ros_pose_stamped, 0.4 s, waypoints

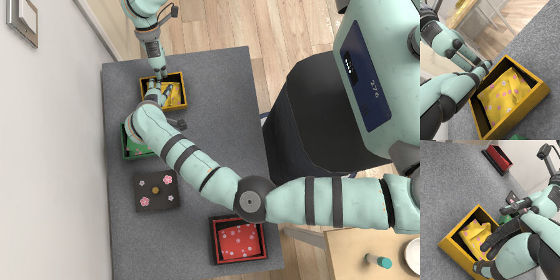R 498 -243 65, 0 0 -100, 8 100 0, 12, tips 13 26 105, 18 52 106, 3 50 105. L 528 -139 59, 0 0 -100, 7 100 0, 20, tips 53 -82 66, 21 -109 93, 3 -121 93. Base. Camera 440 169 918, -3 -21 -98, -97 23 -2
right_pose: {position: {x: 0.4979, y: -0.2433, z: 0.0645}, orientation: {x: -0.038, y: -0.999, z: -0.002, w: 0.000}}
right_gripper: {position: 0.0123}
right_thumb: {thumb_x: 0.0126, thumb_y: 0.0264, thumb_z: 0.1048}
right_index: {index_x: 0.0175, index_y: 0.0524, index_z: 0.1057}
right_middle: {middle_x: 0.0034, middle_y: 0.0501, middle_z: 0.1049}
left_pose: {position: {x: 0.5281, y: -0.1392, z: 0.0587}, orientation: {x: -0.036, y: -0.999, z: 0.000, w: 0.000}}
left_gripper: {position: 0.0200}
left_thumb: {thumb_x: 0.0532, thumb_y: -0.0823, thumb_z: 0.0659}
left_index: {index_x: 0.0212, index_y: -0.1085, index_z: 0.0925}
left_middle: {middle_x: 0.0032, middle_y: -0.1212, middle_z: 0.0929}
base: {forward: 0.0000, left: 0.0000, turn_left: 0.000}

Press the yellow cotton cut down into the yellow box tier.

right_pose: {position: {x: 0.4976, y: -0.2417, z: 0.0625}, orientation: {x: -0.034, y: -0.999, z: -0.001, w: 0.002}}
right_gripper: {position: 0.0139}
right_thumb: {thumb_x: 0.0127, thumb_y: 0.0264, thumb_z: 0.1048}
right_index: {index_x: 0.0182, index_y: 0.0522, index_z: 0.1059}
right_middle: {middle_x: 0.0034, middle_y: 0.0540, middle_z: 0.1054}
left_pose: {position: {x: 0.5272, y: -0.1420, z: 0.0611}, orientation: {x: -0.036, y: -0.999, z: 0.004, w: 0.001}}
left_gripper: {position: 0.0000}
left_thumb: {thumb_x: 0.0388, thumb_y: -0.0599, thumb_z: 0.0738}
left_index: {index_x: 0.0146, index_y: -0.0549, index_z: 0.1071}
left_middle: {middle_x: 0.0037, middle_y: -0.0486, middle_z: 0.0881}
base: {forward: 0.0001, left: 0.0001, turn_left: 0.000}
